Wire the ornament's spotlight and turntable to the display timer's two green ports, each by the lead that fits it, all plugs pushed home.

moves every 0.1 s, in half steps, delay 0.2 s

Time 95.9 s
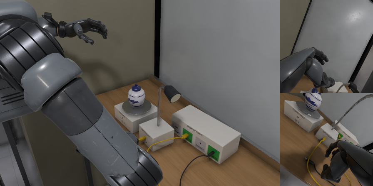C531 R483679430500600500582500557011t517527608i526565609m506544575r487540567e495600337 L456582495577537448437529428057t517490624i527417625m506416625r484416621e322561473

hold
hold
R494508506
R487518514500496500500
R483528518e494510523
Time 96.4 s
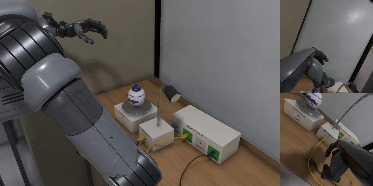C531 R483680430500600500582500557011t517527608i526565609m506544575r487540567e495600337 L456582495577537448437529428057t517490624i527417625m506416625r484416621e322561473

R488532517500496500500
R491532514500496500500
R492528512
R492522510
R493516508
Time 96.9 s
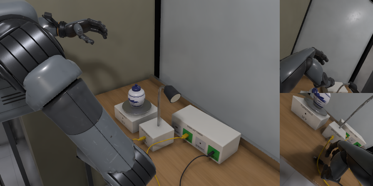C531 R480687434500600500580500559011t517527608i526565609m506544575r487540567e492604342 L456582496577537448437529428057t517490624i527417625m506416625r484416621e322561473

R496510505
R499506504
R500502500
hold
hold
